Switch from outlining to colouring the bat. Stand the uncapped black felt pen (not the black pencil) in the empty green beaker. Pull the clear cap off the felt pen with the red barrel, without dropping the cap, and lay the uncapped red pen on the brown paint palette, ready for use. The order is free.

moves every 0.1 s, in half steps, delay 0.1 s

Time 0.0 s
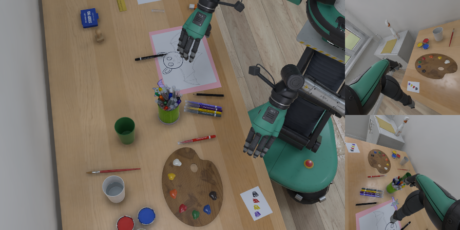C562 R526795479500600500444500417096t515488623i521606624m504606625r487607622l472604602e570689552 L566790393500600500556500583096t515512623i521394624m504394625r487393622l472396602e657775395

hold
Rm500498500
Ri498500500m500481499r500489501l500498501
Ri496500500m500456485r500458494l502476507
Ri495500500m502444462r502436467l506446496
Rm502458456r503448447l507438468
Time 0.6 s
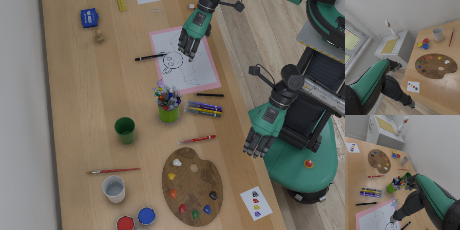C562 R526795479500600500444500417081t515488623i517606624m504562610r488563614l474578609e570689552 L566790393500600500556500583096t515512623i521394624m504394625r487393622l472396602e657775395

Ri498500500m502482468r502476456l504462454
Rl502488463
Rm500499494l500500484
Ri500499500m500500496r500501495l501500494
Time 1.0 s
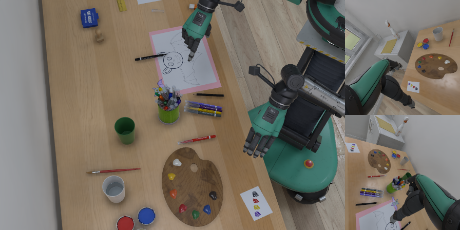C562 R526795479500600500444500417072t515488623i516605624m506544578r490539570l479539562e570689552 L566790393500600500556500583096t515512623i521394624m504394625r487393622l472396602e657775395

R498500501t500502501
R497498505501498502500t500514503i500487503m500500497r500500496l501501498e502496496
R490498513501492504500t500502501i499496501m500500499r500500499e505500503
R483500521501488507500t500503501i499495501e508518527
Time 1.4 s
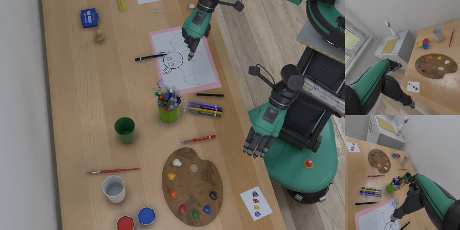C562 R525795480499600500446500416060t515495625i515597626m506544574r490540566l479539559e571688552 L566790393500600500556500583096t515512623i521394624m504394625r487393622l472396602e657775395

R475500533502486509500t500509502i500489502m500500499r500500498l500500499e513550561
R471502541503482510500t500501500i500498500m500500501r501500500l500500501
R469502545502478512500t500501499i500499499r500500501l500500501
R468502543503478513500t500498498m500500501r500500501
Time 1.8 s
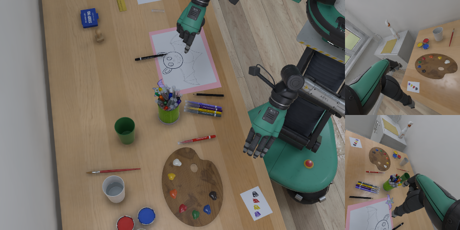C562 R519796488491600500457497410056t515497625i515593626m506544574r490540566l479539559e574702566 L566790393500600500556500583096t515512623i521394624m504394625r487393622l472396602e657775395

R467500542503478513500t500505499i500499499
R465500543504478512500t500504500i500496499
R467500545504476512500t500505500i500495497
R467502545504476515500t500504498i500495494
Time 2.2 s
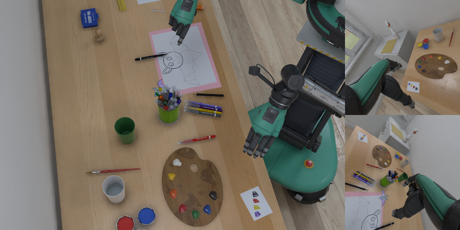C562 R512796497483599500473495404050t515501625i515589624m506544575r490540566l479539560e579716575 L566790392500600500556500583096t515512623i521394624m504394625r487393622l472396602e657775395

R465502546503478513500t500504497i500495493
R466502547503478513500t500505493i500496492
R468502546503478513500t500504493i500496492
R469502545503478513500t499504493i500496492
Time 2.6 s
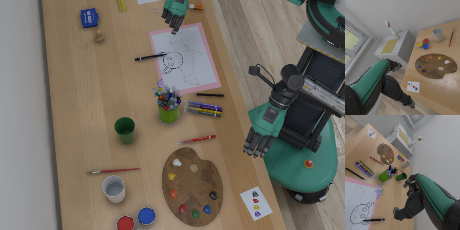C562 R505796507473596498489495401040t516508618i515583615m506544575r490540566l479539560e582726579 L566790393500600500556500583096t515512623i521394624m504394625r487393622l472396602e657775395

R468502543504478512500t500505491i501495493
R467502545504478512500t500506491i501495495
R468502546503478513500t501505493i501495498
R469502545503480513500t501505496i501496500
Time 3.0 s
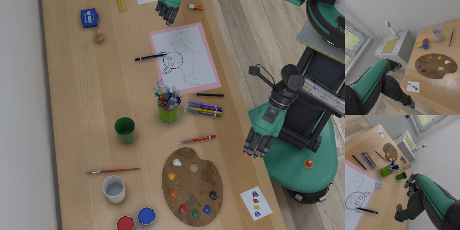C562 R497797516465594495506497400030t516515608i516576607m506544575r490540566l479539560e582734580 L566790393500600500556500583096t515512623i521394624m504394625r487393622l472396602e657775395

R473502540503482510500t501505498i501495500
R475502533502484509500t500505499i500495500
R480502523502488506500t500505500i500495500
R487500516502492506500i500496500
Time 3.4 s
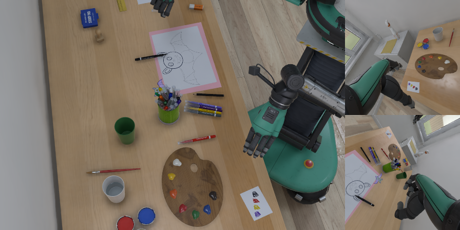C562 R492797523460591492517499402022t516520606i517570608m506544575r490540566l479539560e580738580 L566790393500600500556500583096t515512623i521394624m504394625r487393622l472396602e657775395

R493498508t501503500
hold
Rt501503500i500499500
Rt500502499i501496499m500500499r500500499l500500499
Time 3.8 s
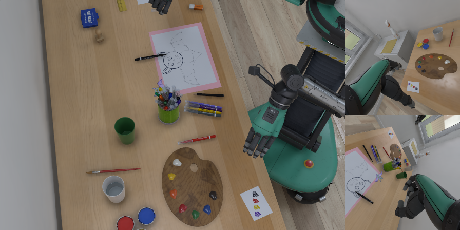C562 R491797524458591492519500402017t517524606i517568608m506544575r490540566l479539560e580739580 L566790393500600500556500583096t515512623i521394624m504394625r487393622l472396602e657775395

R500500500t500499500i500499500m501500500r500500499l500499500
R500504500t500501500i500498500m501500500l500499500 L500502500
R500510500i499501500m500500501r500500501l500500501e499510498 L500510500e497520505
R500520500i500501500m499500500l500501500e500524497 L500522500e495538509
